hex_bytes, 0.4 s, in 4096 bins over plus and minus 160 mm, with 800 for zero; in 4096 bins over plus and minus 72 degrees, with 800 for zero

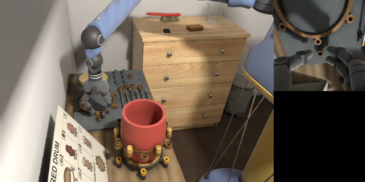R -167 715 832, 1 100 -8, 100 -1 0, 35, tips 0 -29 176, 15 28 178, -15 29 178. Base. Camera 782, 2 58 81, 100 -3 0

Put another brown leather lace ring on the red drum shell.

81A8038FB7FB7DB801E0D8008648018007A480180079C7FD800800800
